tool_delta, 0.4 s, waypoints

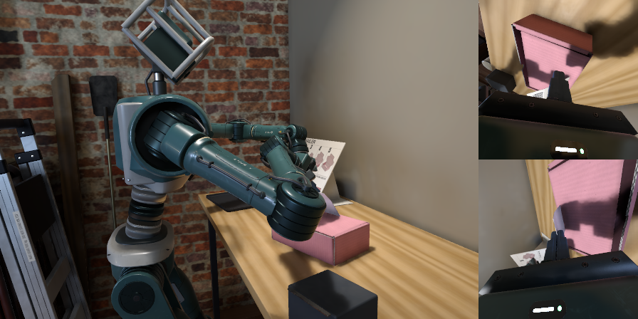R 213 238 922, 61 67 43, -54 74 -39, 0. L 203 268 1018, 6 91 -41, 80 21 57, 0. Base. Camera 404, -1 14 99, 100 4 0

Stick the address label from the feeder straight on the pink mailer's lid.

R502563516500500500500 L499500500 B500500500
